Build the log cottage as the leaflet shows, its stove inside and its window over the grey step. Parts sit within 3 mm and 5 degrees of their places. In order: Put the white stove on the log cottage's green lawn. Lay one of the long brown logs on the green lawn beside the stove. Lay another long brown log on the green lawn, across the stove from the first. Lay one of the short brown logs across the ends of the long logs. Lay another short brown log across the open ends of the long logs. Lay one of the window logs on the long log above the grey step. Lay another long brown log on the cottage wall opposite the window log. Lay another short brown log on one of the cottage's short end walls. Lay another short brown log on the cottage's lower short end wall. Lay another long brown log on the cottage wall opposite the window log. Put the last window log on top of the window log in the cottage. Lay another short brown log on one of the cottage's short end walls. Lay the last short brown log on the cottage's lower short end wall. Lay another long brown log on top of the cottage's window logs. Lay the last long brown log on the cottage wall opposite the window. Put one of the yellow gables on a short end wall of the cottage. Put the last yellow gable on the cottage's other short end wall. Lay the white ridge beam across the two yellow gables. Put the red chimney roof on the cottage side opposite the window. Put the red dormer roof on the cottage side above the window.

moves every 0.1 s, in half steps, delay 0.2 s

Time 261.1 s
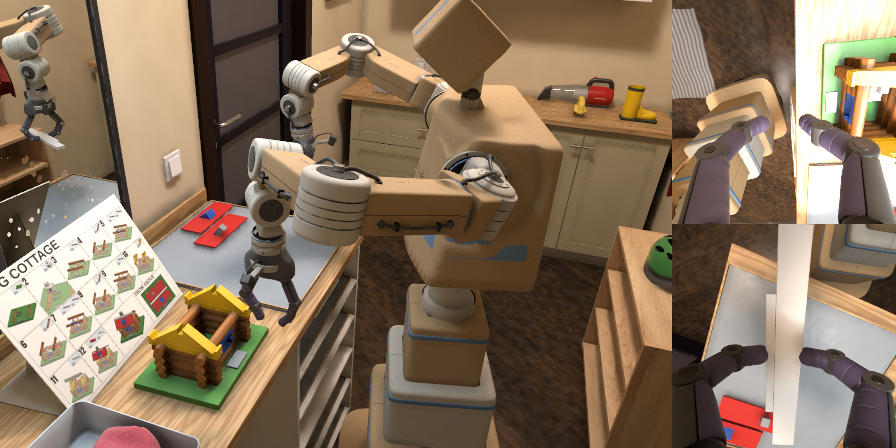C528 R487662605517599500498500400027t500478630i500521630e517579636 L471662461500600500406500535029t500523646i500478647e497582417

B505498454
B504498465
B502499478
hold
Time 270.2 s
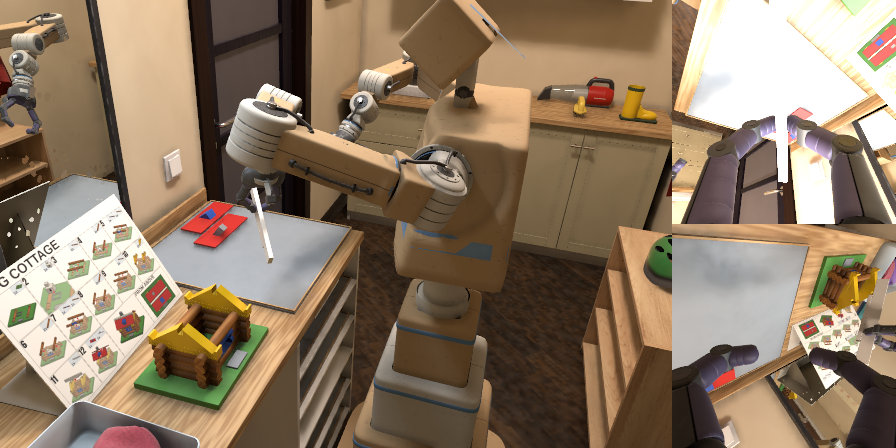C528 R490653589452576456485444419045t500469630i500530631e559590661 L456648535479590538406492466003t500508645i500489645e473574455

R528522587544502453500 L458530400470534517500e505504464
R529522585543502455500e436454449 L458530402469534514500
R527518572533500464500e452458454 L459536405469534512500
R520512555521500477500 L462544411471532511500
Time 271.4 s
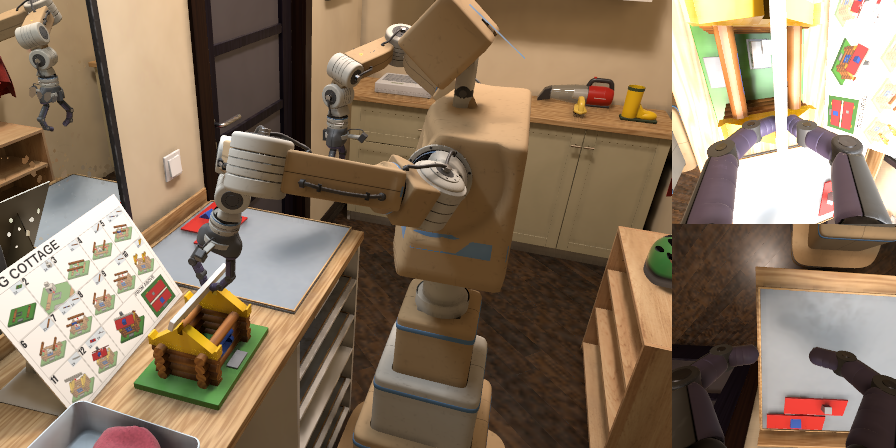C528 R502662623500600500469500405045t500469630i500530631e545574650 L437668491470595509409469527003t500508645i500489646e474579439

hold
L502498502
hold
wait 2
L502502500496496501500
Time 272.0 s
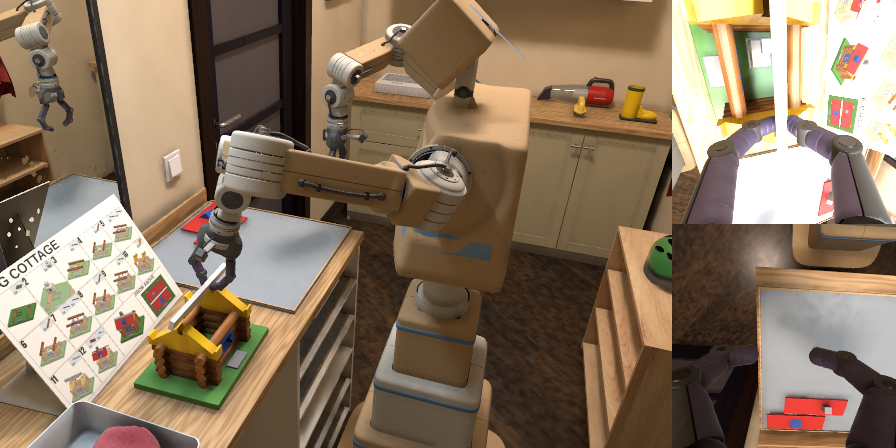C528 R502662623500600500469500405045t500469630i500530631e545574650 L437668492470595509409469526003t500508645i500489645e474579439

L502508502491494502500
L502512502492496500500
L502514498
L503512496
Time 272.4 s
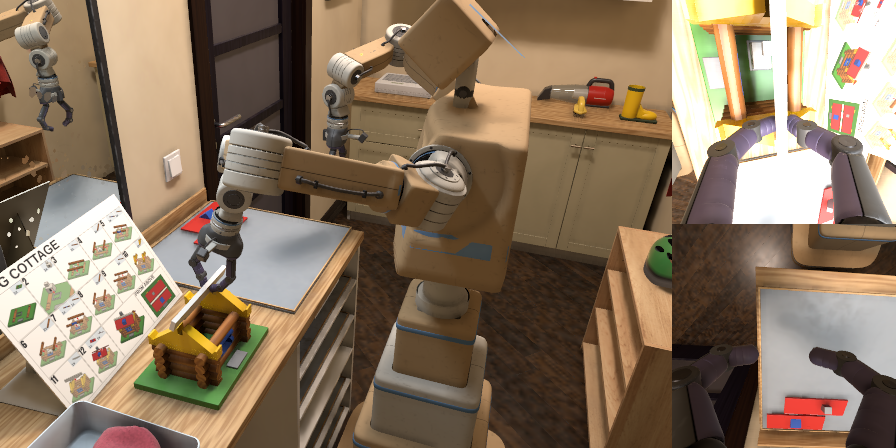C528 R502662623500600500469500405045t500469630i500530631e545574650 L436670492470595505408469525003t500508645i500489645e473580442

L505506497
L506500499
L506498499
L502498498496500489500
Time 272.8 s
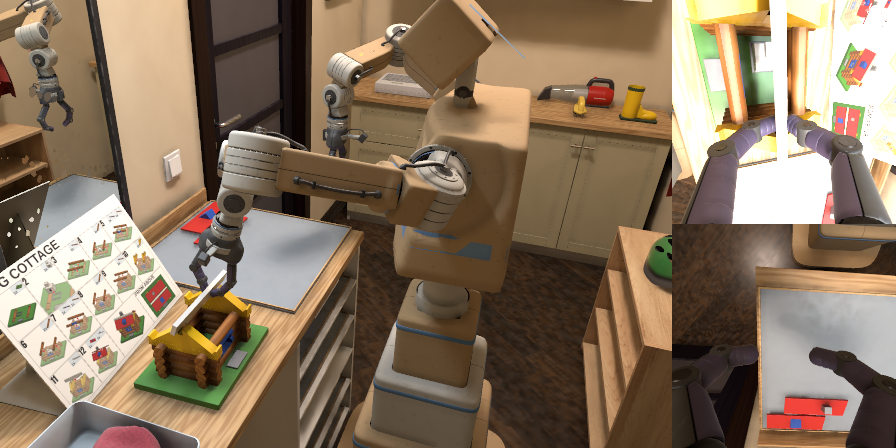C528 R502662623500600500469500405045t500469630i500530631e545574650 L437673492470595504408470525003t500508645i500489645e472581444

L498498500494500478500
L496498501493500474500
L496498501491500474500
L496498501491500474500
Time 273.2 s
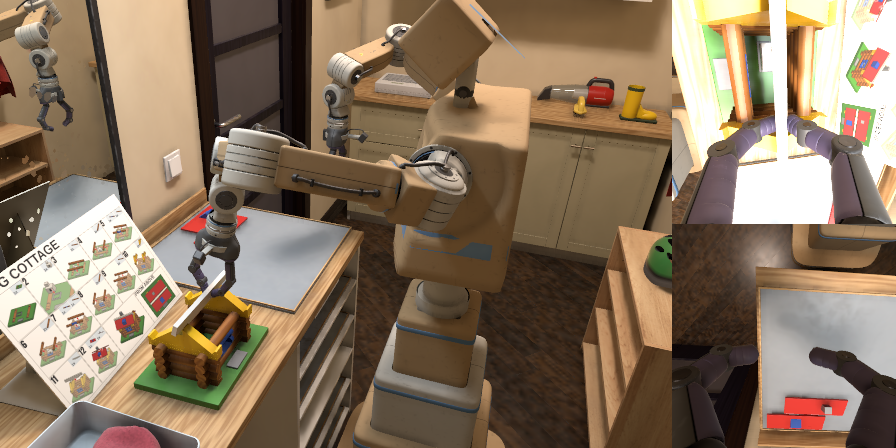C528 R502662623500600500469500405045t500469630i500530631e545574650 L437673492480598501405480526003t500508645i500489645e472581446

L496498501492500476500
L498498502497500485500
hold
hold
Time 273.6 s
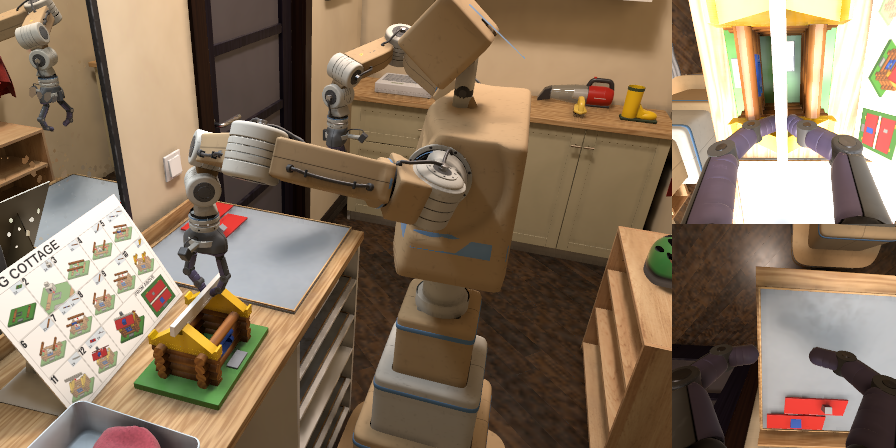C528 R502662623500600500469500405045t500469630i500530631e545574650 L436673492498600495404500527003t500508645i500489646e470582457

hold
hold
L502502498
L500506498
L502510498500500498500
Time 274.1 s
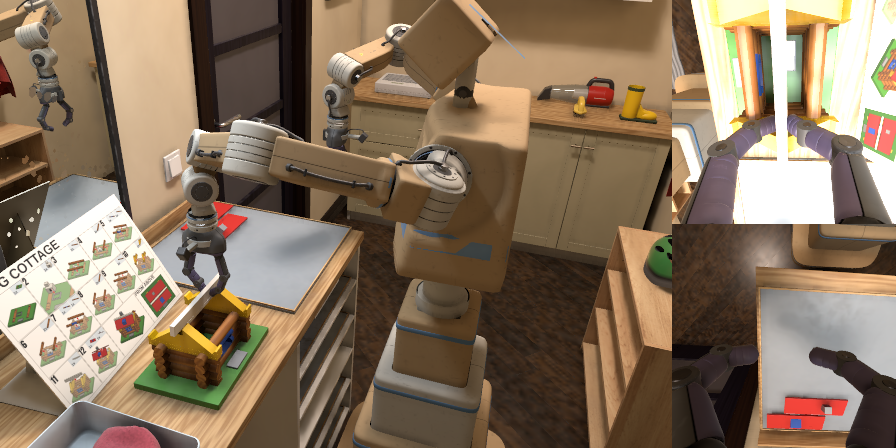C528 R502662623500600500469500405045t500469630i500530631e545574650 L436673492499600495404500527003t500508645i500489646e470582458

L505510497
hold
L503502496t500471481
hold
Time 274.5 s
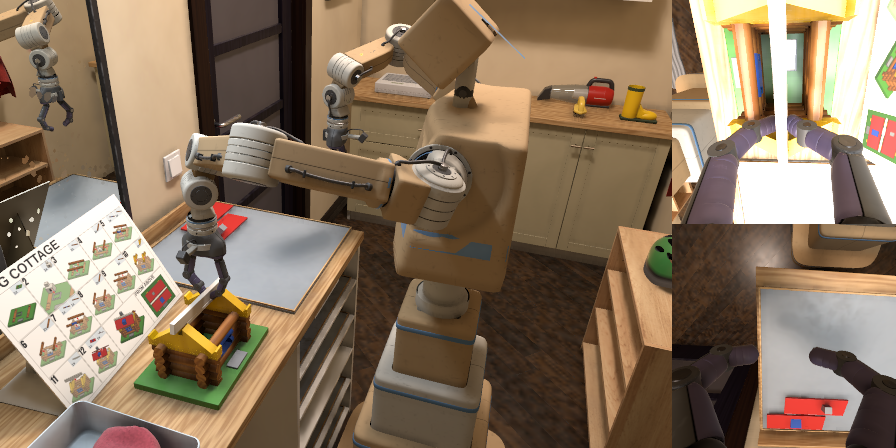C528 R502662623500600500469500405045t500469630i500530631e545574650 L436675492500600495404501527003t500508645i500489645e470584458

hold
L501494496509500498500
L499486494517500495500
L499484494
hold
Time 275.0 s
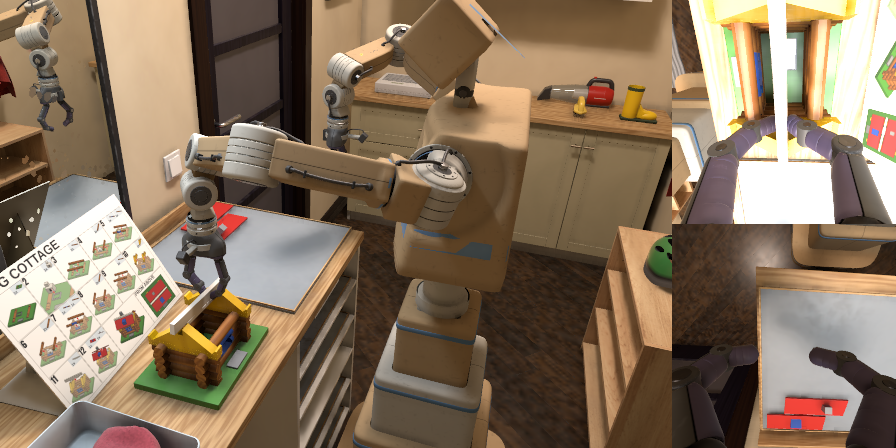C528 R502662623500600500469500405045t500469630i500530631e545574650 L436675492501600498404501527003t500508645i500489645e470584457

L504494501
hold
hold
hold
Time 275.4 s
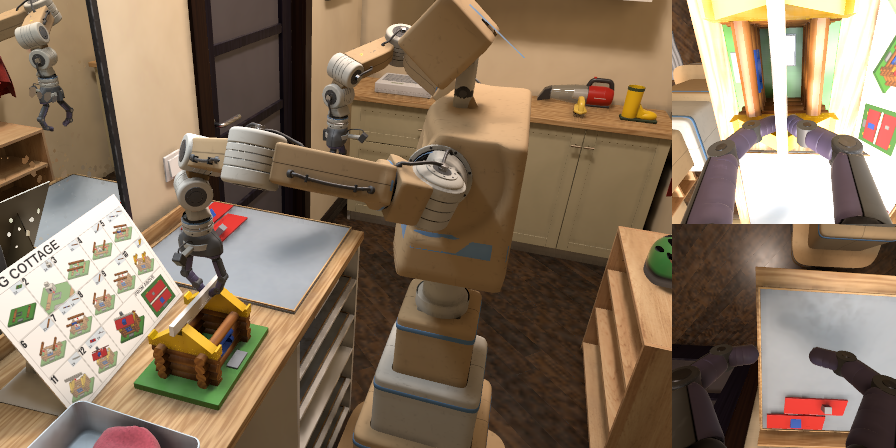C528 R502662623500600500469500405045t500469630i500530631e545574650 L435673492502600503404501527003t500508645i500489645e470583454

hold
hold
L503498496
hold
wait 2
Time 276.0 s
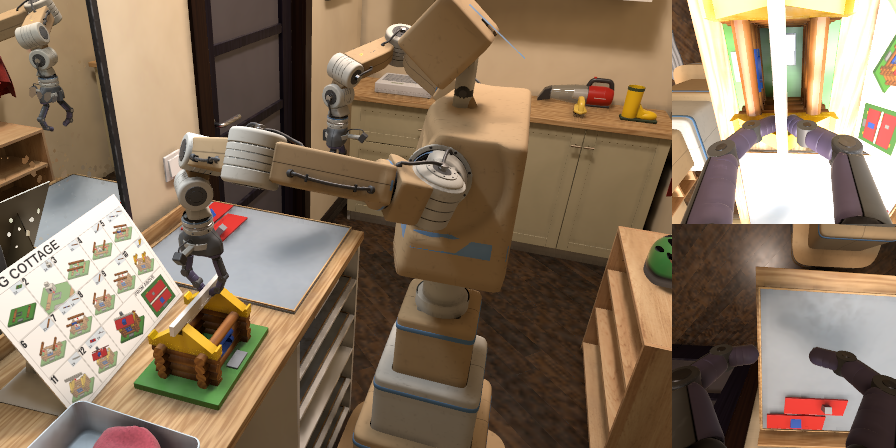C528 R502662623500600500469500405045t500469630i500530631e545574650 L435673492502600503404501527003t500508645i500489645e470583454

L503504496500500498500
L503510496
L502512498500500498500
L504510499
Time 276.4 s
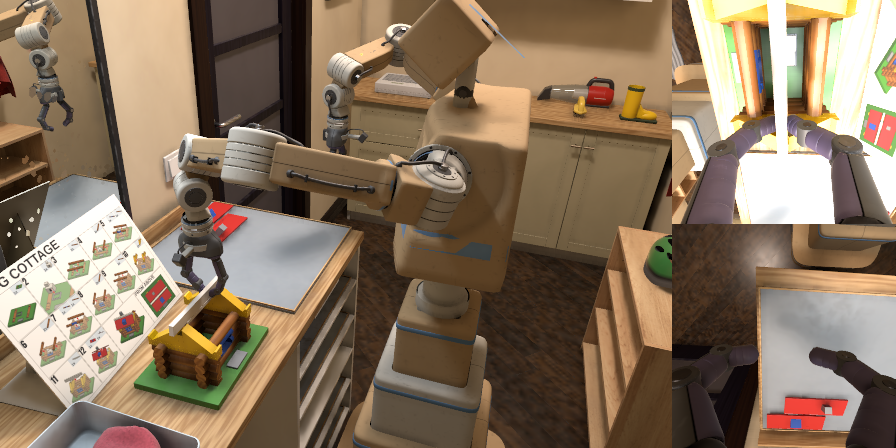C528 R502662623500600500469500405045t500469630i500530631e545574650 L435674492503600503404502527003t500508645i500489645e470583454

hold
L505504497
hold
hold
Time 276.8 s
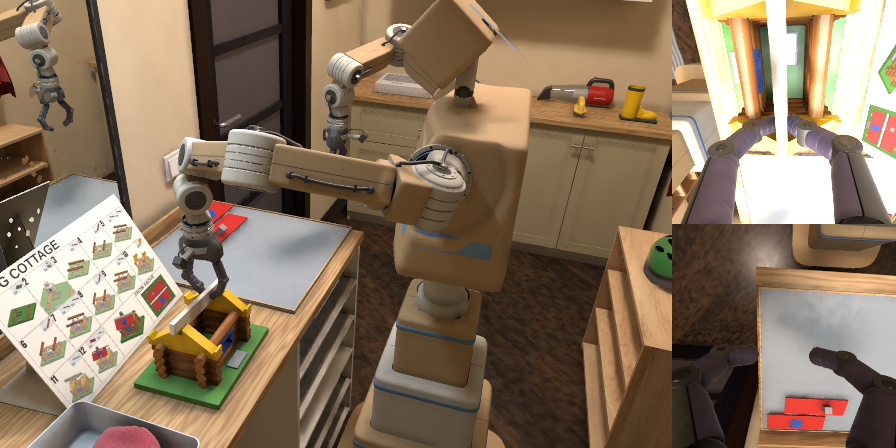C528 R502662623500600500469500405045t500469630i500530631e545574650 L435675492503600503404502527003t500508645i500489645e470585454

L503496493511500498500
L502488492517498495500
L501486494513498496500
L502490498
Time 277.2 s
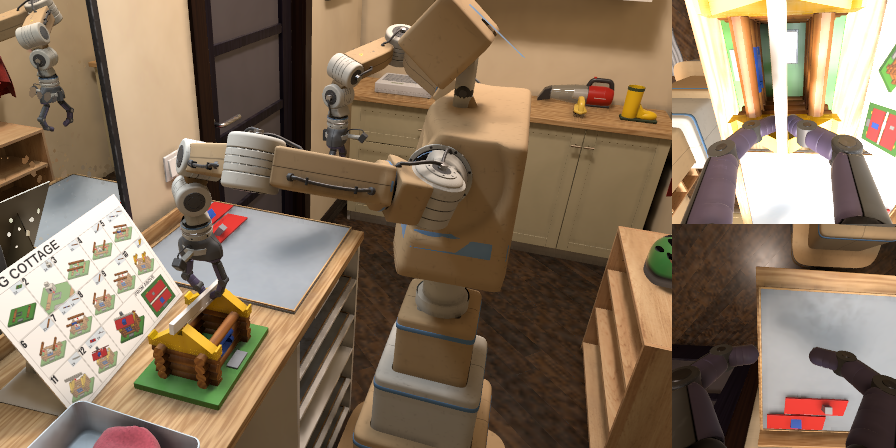C528 R502662623500600500469500405045t500469630i500530631e545574650 L436675492504600507404502527003t500508645i500489645e470585452

L502494500i500545464
hold
hold
hold
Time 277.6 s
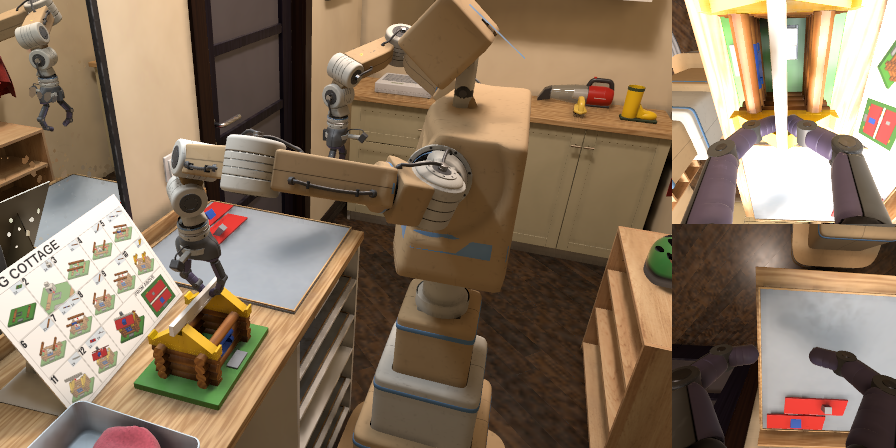C528 R502662623500600500469500405045t500469630i500530631e545574650 L435673492505599511404502526003t500508645i500489645e470585449

L503502496502500500500
L503508496504500499500
L505510497
L505510497
L504506499
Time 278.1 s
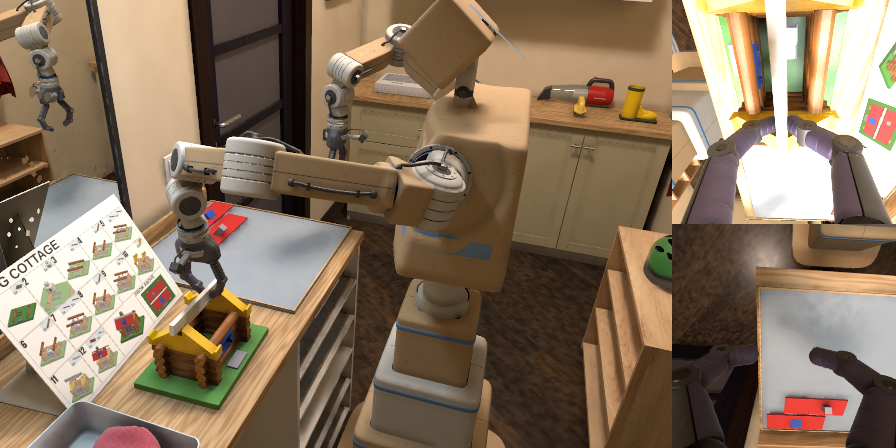C528 R502662623500600500469500405045t500469630i500530631e545574650 L435674492506599512404502526003t500508645i500489645e470585449

L505504497
hold
hold
L503496496509500498500
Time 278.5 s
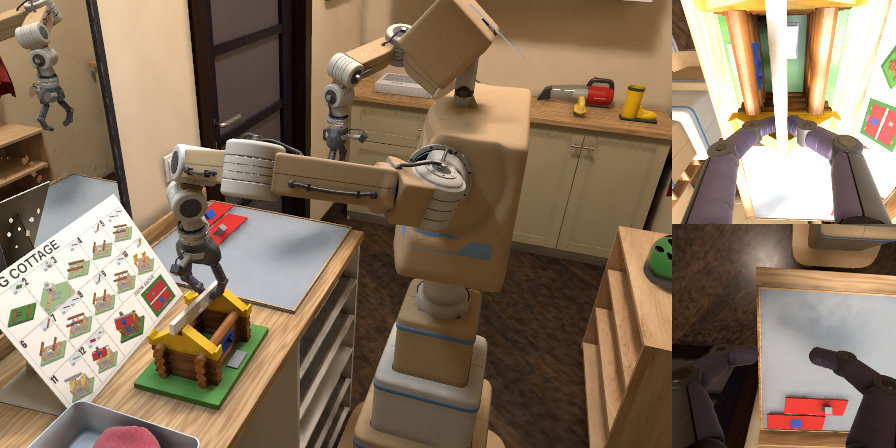C528 R502662623500600500469500405045t500469630i500530631e545574650 L436675492506599512404502527003t500508645i500489645e470586449

L501490494517500495500
L501488494
L503490496
L504492501502500498500
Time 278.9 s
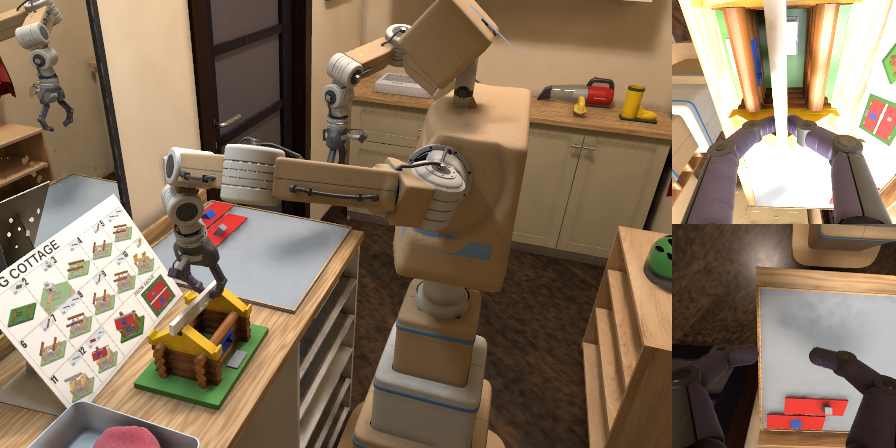C528 R502662623500600500469500405045t500469630i500530631e545574650 L435674491508598519404502527003t500508645i500489645e471586445

hold
hold
hold
L502502500491500504500
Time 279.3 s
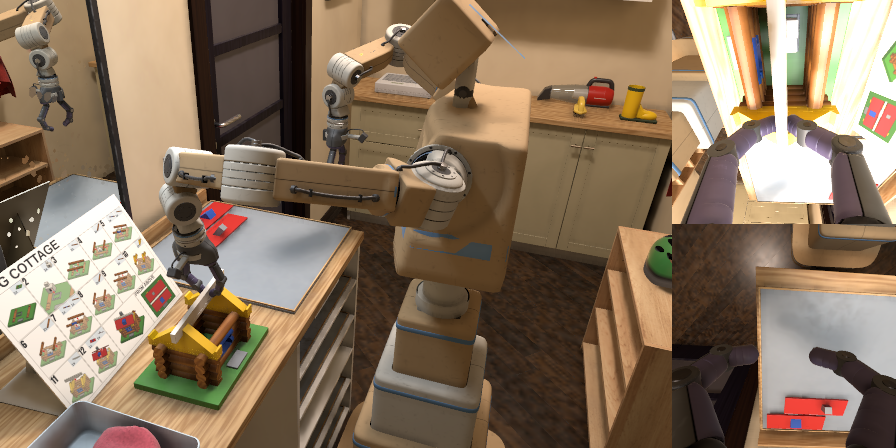C528 R502662623500600500469500405045t500469630i500530631e545574650 L435673491509598520404503527003t500508645i500489645e471586444

L502506502480502506500e494490544
L504508503
L504508503494500501500
L504506499
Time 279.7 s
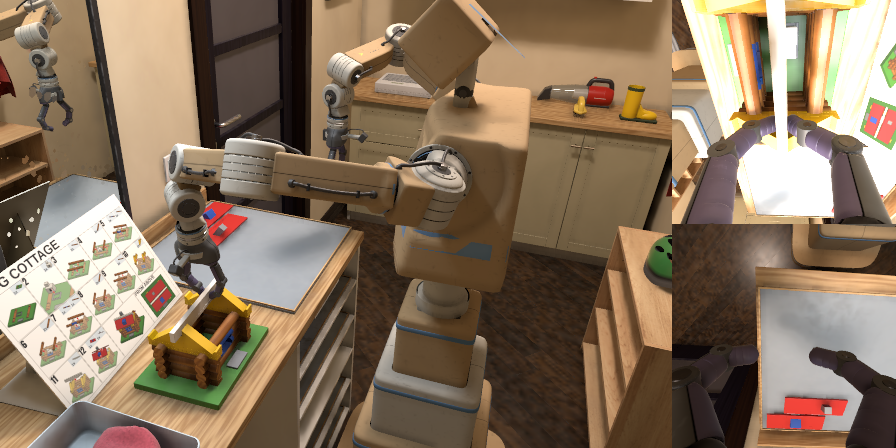C528 R502662623500600500469500405045t500469630i500530631e545574650 L435675492506599512404503527003t500508645i500489645e470585448

hold
hold
hold
L504498501
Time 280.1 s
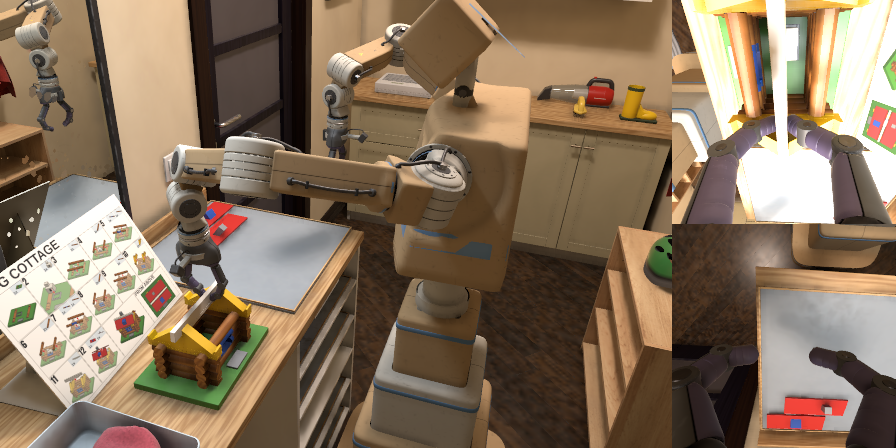C528 R502662623500600500469500405045t500469630i500530631e545574650 L436676492506599511404503527003t500508645i500489645e470586450

L504498503
hold
hold
hold
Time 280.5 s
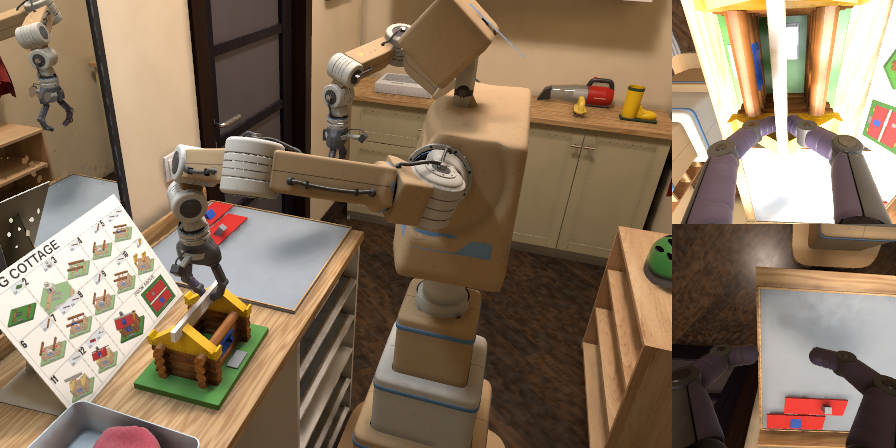C528 R502662623500600500469500405045t500469630i500530631e545574650 L436676492506599511404503527003t500508645i500489645e470586450

Lt500484492i500527485
Lt500501500i500501500
Lt500502500i500498500
Lt500503500i500496500
Lt500508500i500493500
Lt500510500i500492500
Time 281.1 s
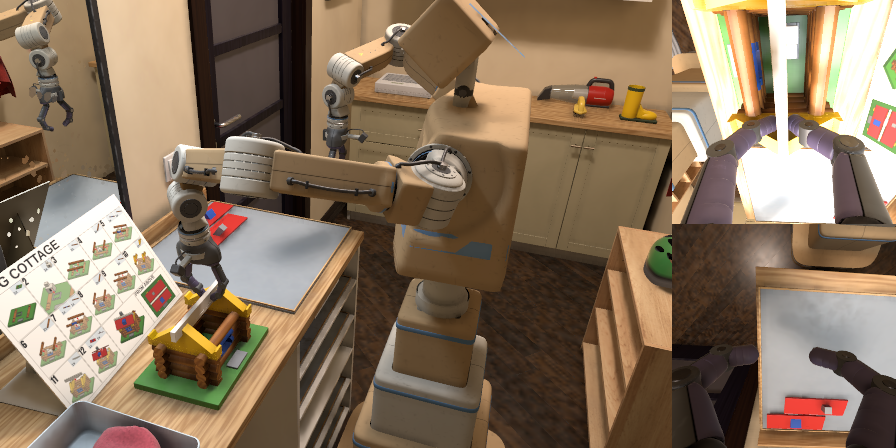C528 R502662623500600500469500405045t500469630i500530631e545574650 L436676492506599511404503527007t500511645i500487646e470586450

Lt500507501i500495501
hold
L504494501
L504488501
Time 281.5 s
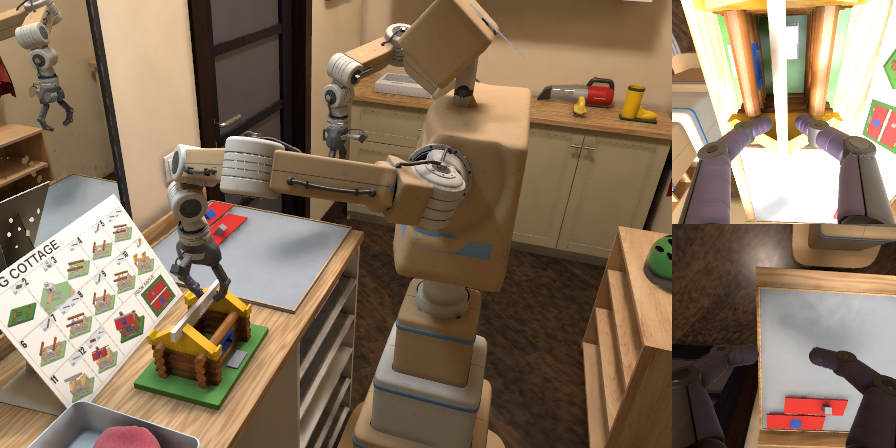C528 R502662623500600500469500405045t500469630i500530631e545574650 L436676492506599511404503527024t500520645i500480646e470586450

L502480500
L502470498
L520462494498500502500
L548456483493500505500
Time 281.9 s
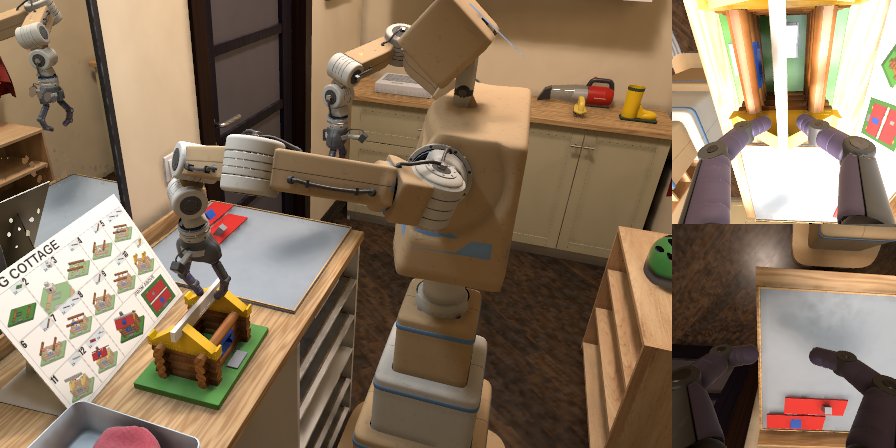C528 R502662623500600500469500405045t500469630i500530631e545574650 L436674492506599511404503527024t500520646i500480647e470584450

L574460473489500506500
L587466470486500508500e519468463
L581474473487500506500
L559482479
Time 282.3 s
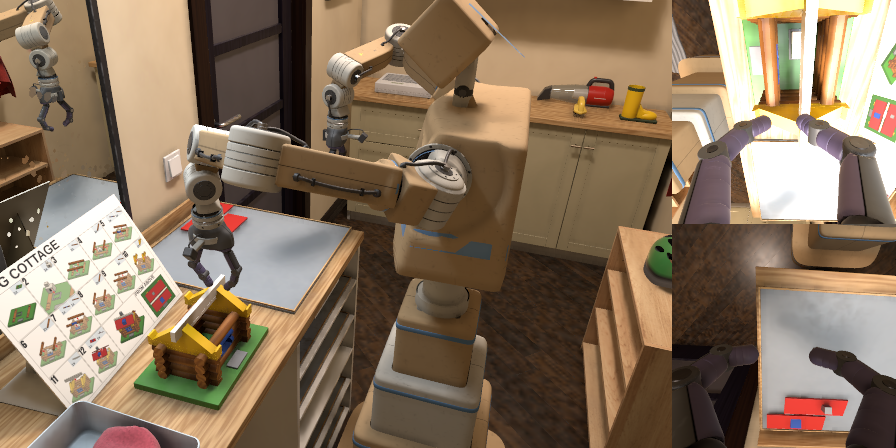C528 R502662623500600500469500405045t500469630i500530631e545574650 L444666489503600506404501527024t500520646i500480647e473579443

L535490488496500499500e507486493
L515496495e503490505
hold
hold
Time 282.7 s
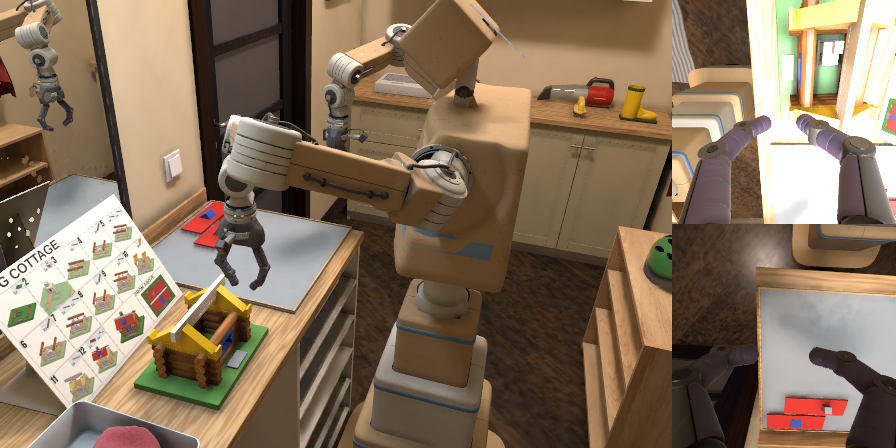C528 R502662623500600500469500405045t500469630i500530631e545574650 L457662485499600500404499527024t500520646i500480647e476574438

hold
R502492498e496506501 L502492498e496506501
R502480498e493514507 L502480500e491510496
R502464498e492512511 L502464500e489508496
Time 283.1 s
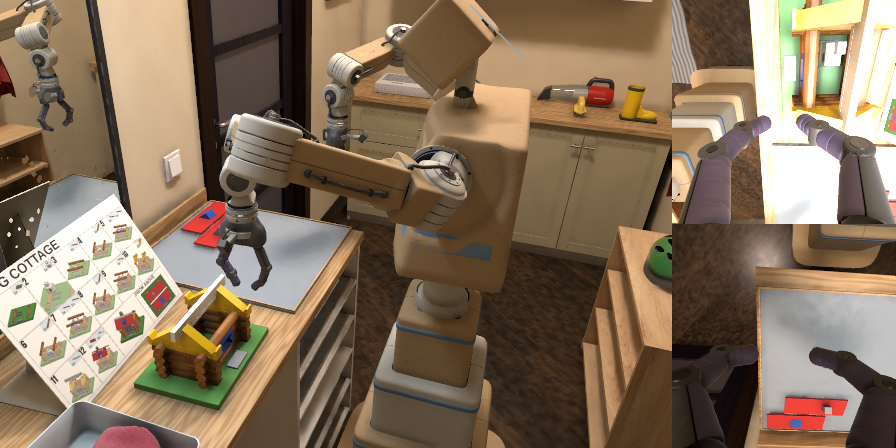C528 R502662623500600500469500405045t500469630i500530631e545574650 L457662485500600500404500527024t500520646i500480647e477573438

R502452500e493492505 L502452500e489500496
R504450501e496470499 L502450498e494484499
R502456498e496464497 L502456498e497470504
R502460498e494466497 L504462499e499466504
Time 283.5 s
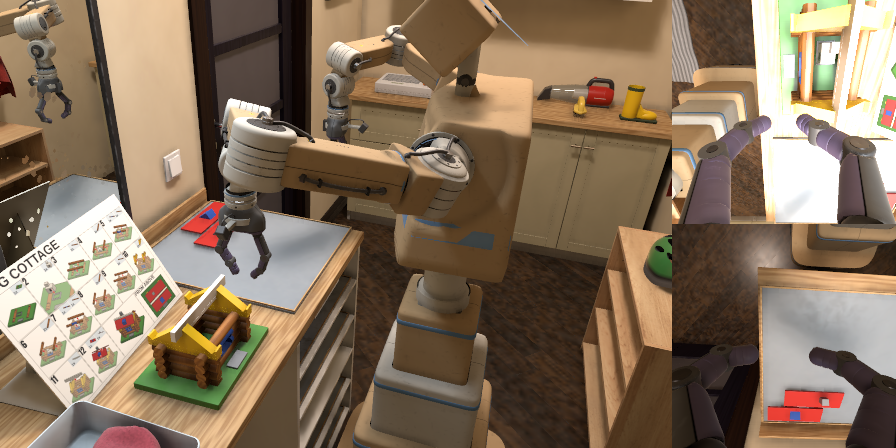C528 R502654623500600500469500405045t500469630i500530631e545575652 L457654485500600500404500527024t500520646i500480647e475574436

R502468498e494468497 L502468500e497468506
R502482498e494478497 L502482500e497480506
hold
hold
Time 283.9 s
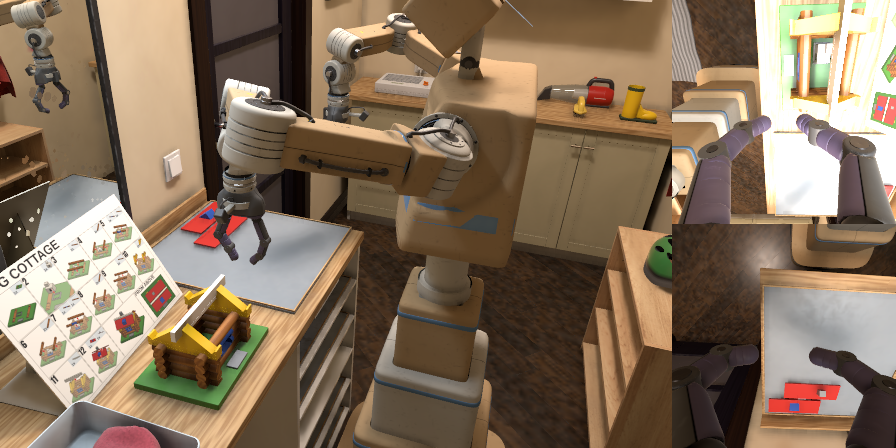C528 R502646623500600500469500405045t500469630i500530631e545567651 L457646485500600500404500527024t500520646i500480647e475567436

hold
hold
hold
B499500505
B498500516
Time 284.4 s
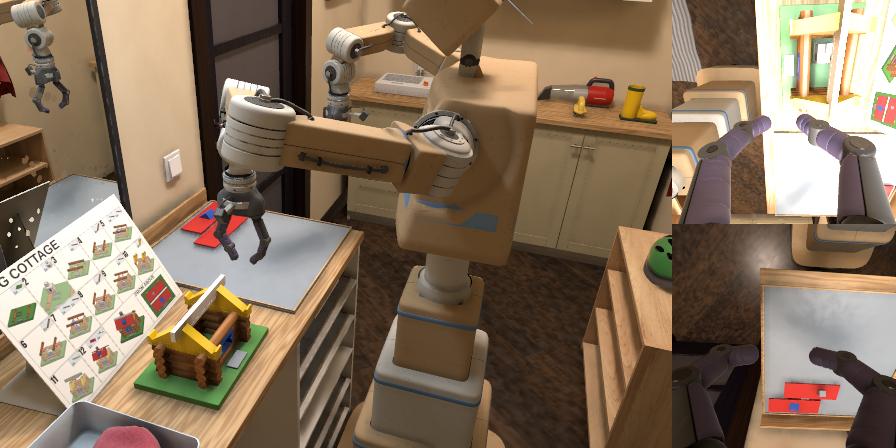C528 R502646623500600500469500405045t500469630i500530631e545566651 L457647485500600500404500527024t500520646i500480647e475566436

B497500528
B496500539
B494500550
B493500560
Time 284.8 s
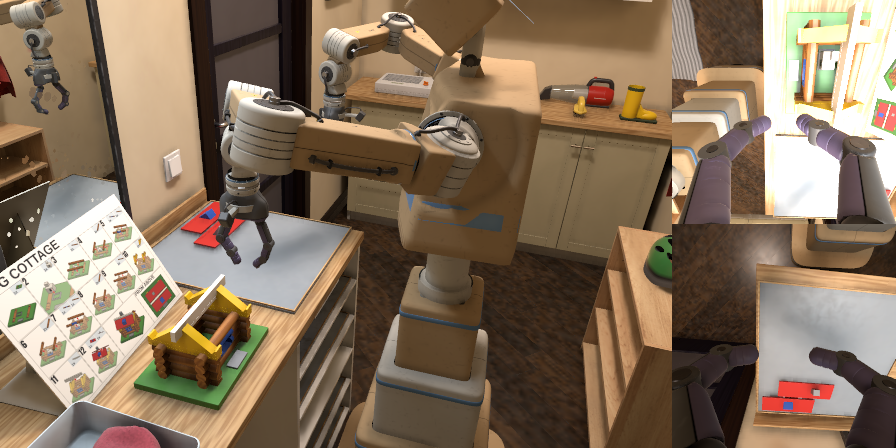C528 R498646619500600500474500404045t500469630i500530631e540566650 L460646480500600500403500522024t500520646i500480647e480566432

B492499568
B492499572
B491500576
B491500578
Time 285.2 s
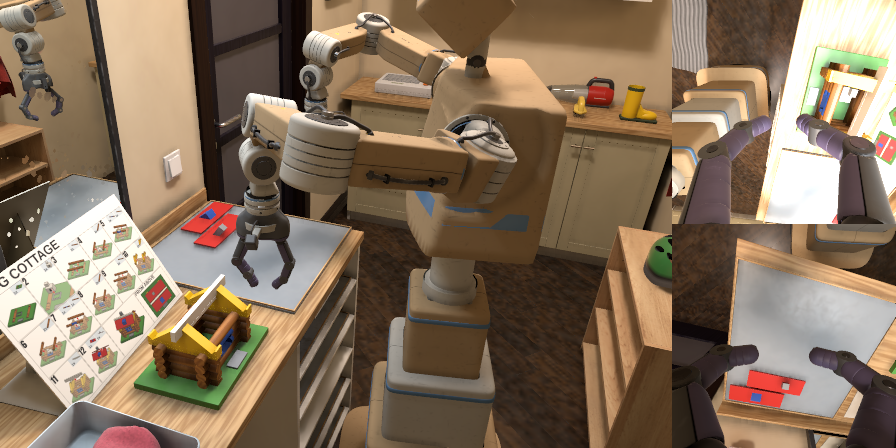C528 R486646605500600500491500400045t500469630i500530631e521566643 L472646460500600500400500505024t500520646i500480647e500566417

B491499577
B492499572
B492500567
B493500561
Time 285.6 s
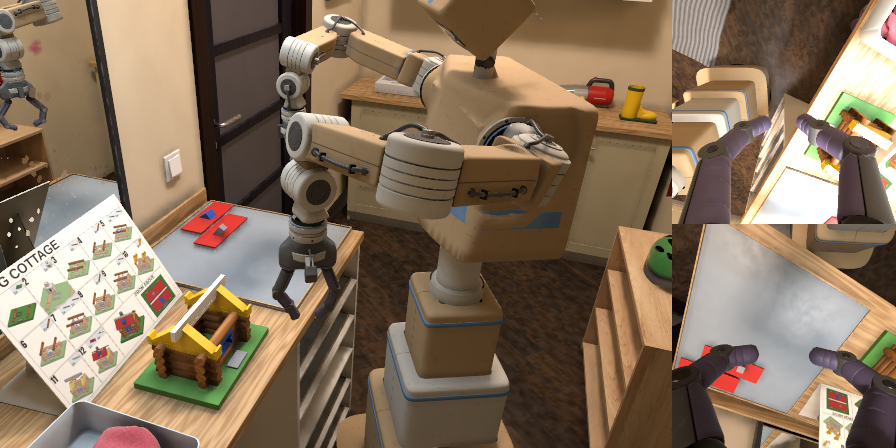C528 R473646583500600500514500401045t500469630i500530631e499566628 L493647439500600500402500482024t500520646i500480647e530566404

B494500553
B495500542
B496500531
B498500518
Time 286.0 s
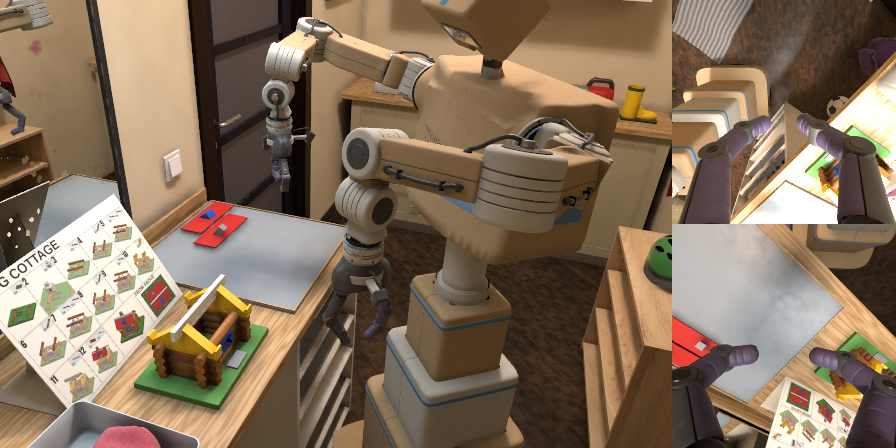C528 R467646564500600500532500405045t500469630i500530631e484566612 L513646426500600500407500464024t500520646i500480647e556566398

B500500508
B500499509
B500497518
B501496531
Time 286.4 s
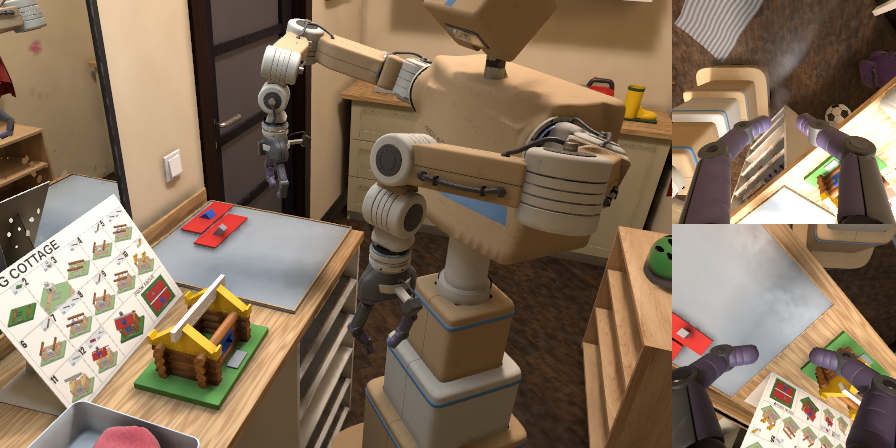C528 R466646557500600500538500408045t500469630i500530631e480566606 L521646422500600500409500458024t500520646i500480647e566566397

B502495542
B502494553
B502492562
B502492568
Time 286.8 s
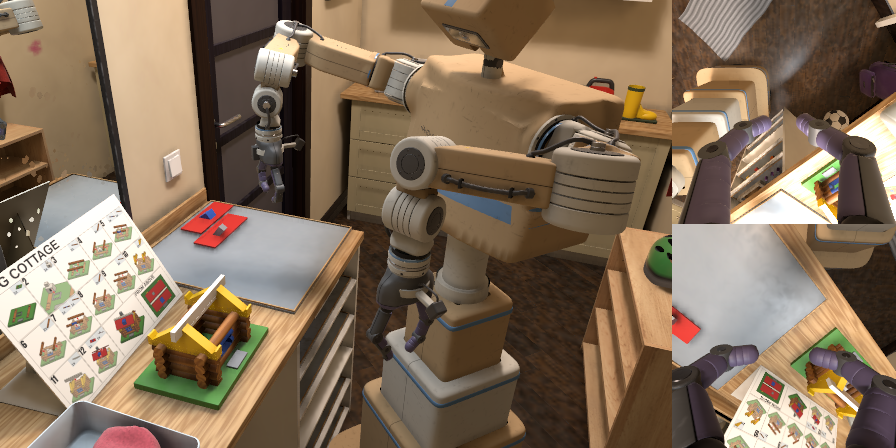C528 R462646548500600500546500411045t500469630i500530631e472566598 L529646419500600500413500450024t500520646i500480647e576566398

B502492573
B503491577
B503490578
B502491574
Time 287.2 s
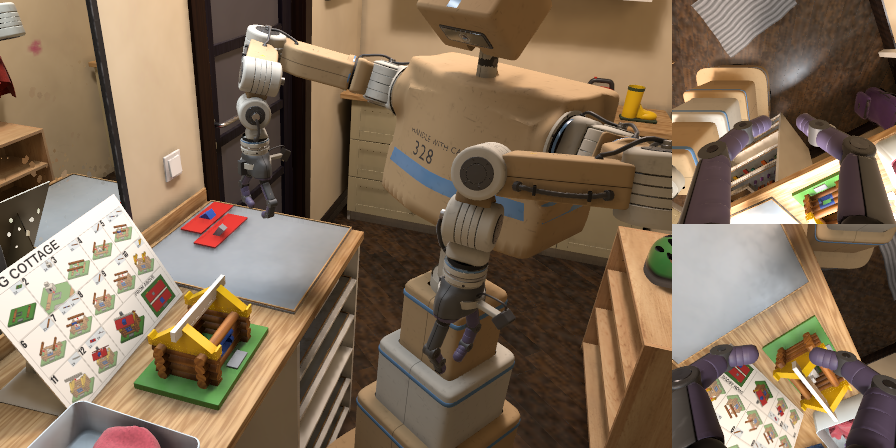C528 R458646527500600500563500422045t500469630i500530631e457566578 L549646414500600500425500434024t500520646i500480647e599566402

B502492571
B502492565
B502493557
B502495548
